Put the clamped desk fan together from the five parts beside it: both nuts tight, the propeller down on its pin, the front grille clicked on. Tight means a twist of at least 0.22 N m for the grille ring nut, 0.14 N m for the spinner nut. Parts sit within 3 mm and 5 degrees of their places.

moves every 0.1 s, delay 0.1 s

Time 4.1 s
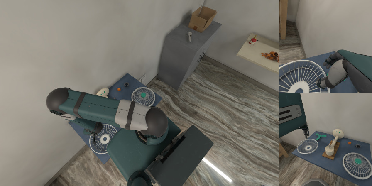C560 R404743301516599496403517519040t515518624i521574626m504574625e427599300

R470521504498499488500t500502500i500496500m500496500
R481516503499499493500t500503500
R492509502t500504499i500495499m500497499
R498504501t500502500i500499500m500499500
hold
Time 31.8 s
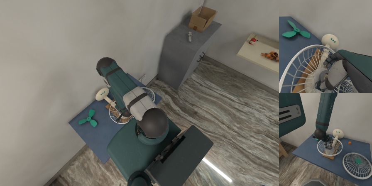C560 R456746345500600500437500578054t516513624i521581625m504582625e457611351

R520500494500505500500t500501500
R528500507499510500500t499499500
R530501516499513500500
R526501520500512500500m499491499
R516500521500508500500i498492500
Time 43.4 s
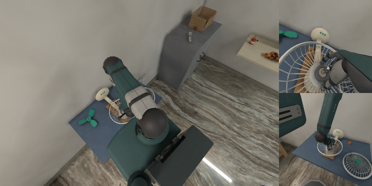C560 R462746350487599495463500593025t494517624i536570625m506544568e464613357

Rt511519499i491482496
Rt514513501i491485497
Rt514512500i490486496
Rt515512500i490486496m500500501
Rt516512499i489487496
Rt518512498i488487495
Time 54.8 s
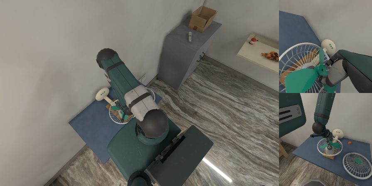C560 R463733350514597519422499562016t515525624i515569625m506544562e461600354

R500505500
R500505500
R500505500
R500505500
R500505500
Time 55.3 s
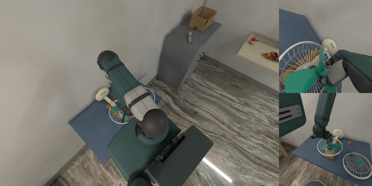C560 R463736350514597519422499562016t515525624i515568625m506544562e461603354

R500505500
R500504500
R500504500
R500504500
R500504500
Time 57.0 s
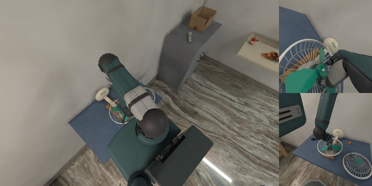C560 R463739351514597519422499562028t514517624i515576626m506543568e461606354

Rm500500506
hold
hold
Rm500500501
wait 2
R500493501
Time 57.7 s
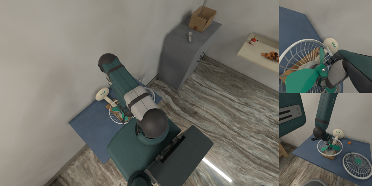C560 R463739351514597519422499562027t514517624i515576626m506543574e461606354

R500486501
R499484503
R499486505500501500500
R497488512499502501500
R495489519499504501500
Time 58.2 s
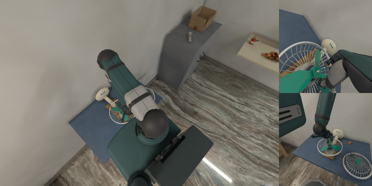C560 R462732353514597518423499563027t514517624i515576626m506543574e462597354

R491491533497508502500
R488494547496511503500
R487499554496512504500
R486504555496512504500
R487509554496511504500
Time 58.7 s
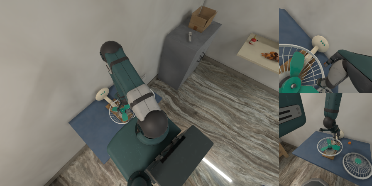C560 R457730374511599511434499575027t515517624i515576626m506543574e469590356

R487512553497511504500
R487516551497511505500
R488520550498510505500
R489525548498509504500
R489529546498508504500
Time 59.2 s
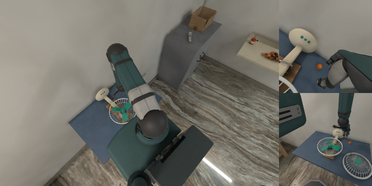C560 R449741404504600502452500588027t515517624i515576626m506543574e473602361

R489532543499507504500
R490533539500505503500
R494526527500503502500
R497516514
R499507505
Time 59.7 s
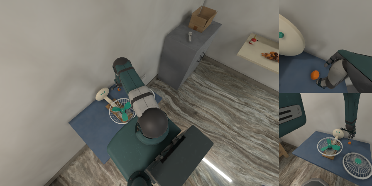C560 R444755421500600499460501592027t515517624i515576626m506543574e475623361

R500503501
hold
hold
hold
hold
R500500500500500500500
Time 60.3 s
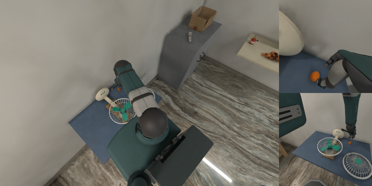C560 R444756421500600500460500591027t515517624i515576626m506543574e475624361

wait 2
R500506500
R500512500
R500518499
R500520500
R500519499
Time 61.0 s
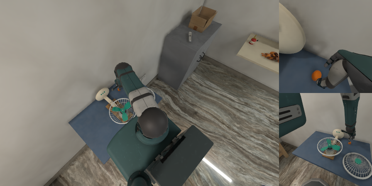C560 R444761421500600500460500591027t515517624i515576626m506543574e476631360

R500515499
R500510500
R500506500
R500503500
hold
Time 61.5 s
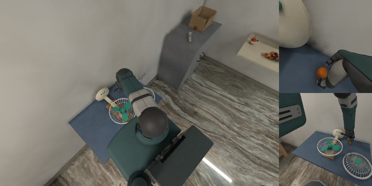C560 R444768421500600500460500591027t515517624i515576626m506543574e476637358

hold
hold
Rt500505500i500494500
hold
Ri500493500
Rt500504500i500493500
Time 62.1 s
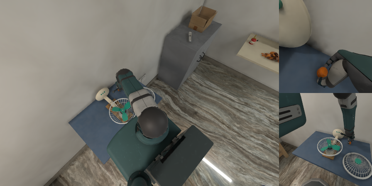C560 R444768421500600500460500591020t515522624i515570626m506543574e476637358

Rt500504500i500493500
Rt500504500i500493500
Rt501502500i501495499
Rt501508498i502490497m500500498
Rt501515496i502485495m500500497
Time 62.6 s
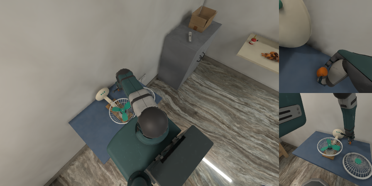C560 R444768421500600500460500591017t515523625i515565626m506543574e476637358

Rt501517496i502485495m500500497
Rt501518495i502485495m500500497
Rt501518496m500500497
Rt501517496m500500497
Rm500500497
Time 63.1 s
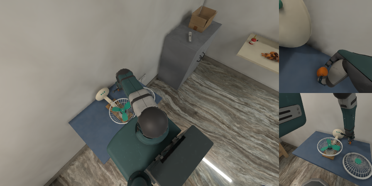C560 R444768421500600500460500591015t515524624i515564625m507543568e476637358

hold
R500498500i503484495m500500497
R501495499
R502486494m500500497
R503473486500499500500
R505463477
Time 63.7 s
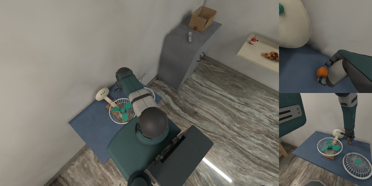C560 R445763419500600500459500591015t515524624i516564625m507544564e475628360

R508459470500499500500t502517496m500501499
R509459464500498500500
R509462459
R510466456499498499500
R511470454499497499500
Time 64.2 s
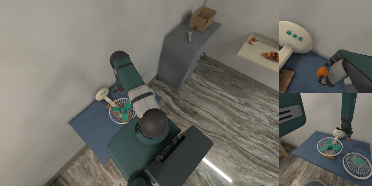C560 R449742401499600501457499590016t515524624i516564625m507544563e472602360

R512474452
R512478450499497500500
R512482448499497500500
R512487446499496500500
R512492446499495500500
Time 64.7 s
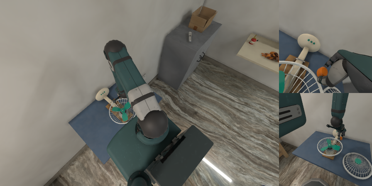C560 R457729372500600501451499587016t515524624i516564625m507544563e469589356

R513498446499495500500
R511502453499496500500
R508505464500496500500
R504504478500497500500
R502502490
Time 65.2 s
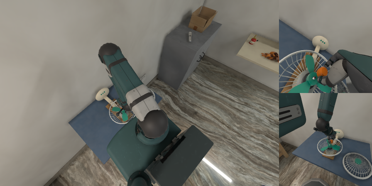C560 R462730351500600501445499584016t515524624i516564625m507544563e464594354

R501501497
R500501499
hold
hold
hold
hold
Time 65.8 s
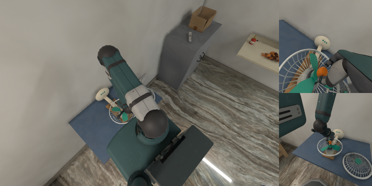C560 R462730350500600500445500584016t515524624i516564625m507544563e463595354

R500503501
R500506501
R500507501
R500506501
R500505501
R500504500
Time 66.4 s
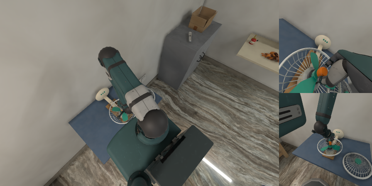C560 R462733350500600500445500584016t515524624i516564625m507544563e463598355

R500503500
R500502501
Rt503517496i501485496m500501500
hold
hold
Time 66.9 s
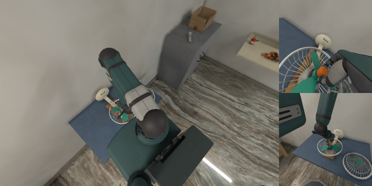C560 R462734350500600500445500584016t515524624i515564625m507545563e463599355

R499501492500499500500t501509498i501492498
R501500486500498500500t499500500i501500500m500499500
R511500490500502500500t501496500i501501499
R522501499499507500500t500492501i501499499
R521501511499509500500t500496501i501495499
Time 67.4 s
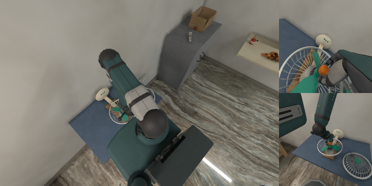C560 R466734348500600501448499585023t515522624i515576626m507544563e466601356

R512500519499507500500t500499500i501493499
R494500520500501500500i500499500m500500502
R479500513500495499500i500502500m500499506
R470499498500491499500
R470499484500489500500m500500506
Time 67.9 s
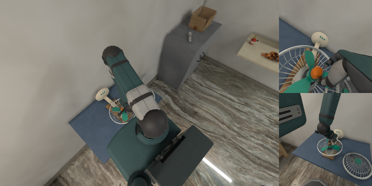C560 R461734354501600499447501585026t507516624i515571626m507543568e464597355

R479499476501490501500t510507501m499500505
R491500475501493501500t512513500
R508501480499499500500t505509500m500500502
R522500491499504500500t500502500m500500502
R529500504500509500500t498499500
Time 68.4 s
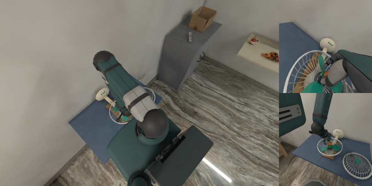C560 R460734344500600500440500580019t517524625i516572626m506543573e459600352

R527500514500512500500
R522501520499511500500i499492499
R513500523500508500500i499489499
R496500521500502500500
R479500513500496499500i499499500
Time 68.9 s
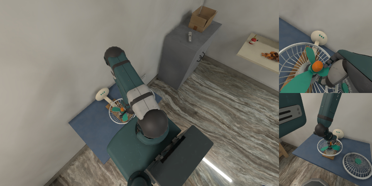C560 R465734354500600500452500588020t516522624i515570625m506543574e468599358

R470500499500491499500i500501500
R470499485501488500500
R479499476501490501500t509507500
R491500475500493501500t512513500
R508501480499499500500t505509499
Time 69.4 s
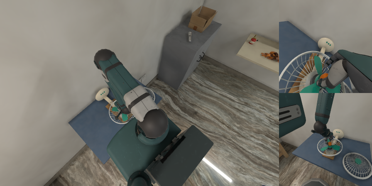C560 R457734345500600500438500579020t516522624i515572626m506543574e458599351

R521500491500504500500t501502500
R528500504500509500500t499499500
R527500514500512500500t498498500
R523501520500511500500i499492499
R514500523500508500500i499489499
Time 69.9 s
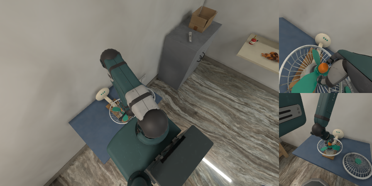C560 R468734349500600500450500587022t516522624i515575626m506543574e467601357

R495500521500502500500
R478500514500496499500i500499500
R470500499500491499500i500501500
R470499485500488500500
R479499476501490500500t510507501
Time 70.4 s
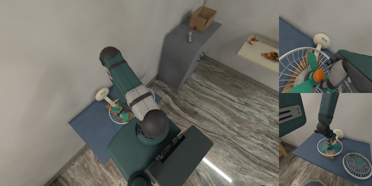C560 R458734351501600499443501582031t506511624i515572625m506543574e461598353

R490500475501493501500t512513500
R508501480500499500500t506509500
R522500490499504500500t501502500
R529500503499509500500t498499500
R527500515500512500500
